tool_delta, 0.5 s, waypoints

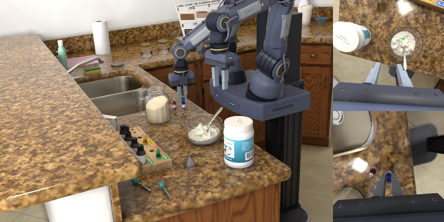R 26 681 1878, 0 100 0, 97 0 25, 13. L 159 494 1478, 1 100 -1, -56 1 83, 38. Base. Camera 732, -3 37 93, 100 7 0

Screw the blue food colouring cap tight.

R500501499500500488516 L500500500 B500500500
